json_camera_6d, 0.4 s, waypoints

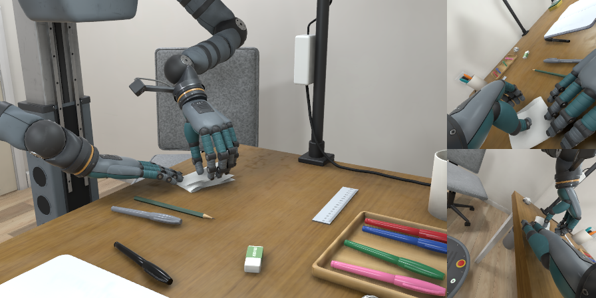R -177 110 918, 21 88 42, 79 -41 46, 30, tips 55 104 74, 27 143 96, 5 155 100, -18 145 97, -40 123 85. L -33 40 915, 10 98 17, -51 -10 86, 39, tips 15 -20 125, 21 -74 126, 4 -74 125, -13 -74 122, -27 -77 109. Camera 1085, -2 -95 -30
{"right": {"position": [-0.177, 0.110, 0.918], "rotation": [-0.581, -0.234, 0.780, 0.787, -0.406, 0.464], "gripper": 0.030, "thumb": [0.055, 0.104, 0.074], "index": [0.027, 0.143, 0.096], "middle": [0.005, 0.155, 0.100], "ring": [-0.018, 0.145, 0.097], "little": [-0.040, 0.123, 0.085]}, "left": {"position": [-0.033, 0.040, 0.915], "rotation": [-0.857, 0.168, -0.487, -0.506, -0.097, 0.857], "gripper": 0.039, "thumb": [0.015, -0.020, 0.125], "index": [0.021, -0.074, 0.126], "middle": [0.004, -0.074, 0.125], "ring": [-0.013, -0.074, 0.122], "little": [-0.027, -0.077, 0.109]}}

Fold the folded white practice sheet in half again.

{"right": {"position": [-0.177, 0.113, 0.918], "rotation": [-0.581, -0.235, 0.779, 0.789, -0.399, 0.467], "gripper": 0.029, "thumb": [0.056, 0.104, 0.074], "index": [0.027, 0.143, 0.096], "middle": [0.003, 0.151, 0.104], "ring": [-0.017, 0.144, 0.098], "little": [-0.040, 0.123, 0.085]}, "left": {"position": [-0.033, 0.040, 0.914], "rotation": [-0.857, 0.168, -0.487, -0.506, -0.097, 0.857], "gripper": 0.039, "thumb": [0.015, -0.020, 0.125], "index": [0.021, -0.074, 0.126], "middle": [0.004, -0.074, 0.125], "ring": [-0.013, -0.074, 0.122], "little": [-0.028, -0.077, 0.109]}}
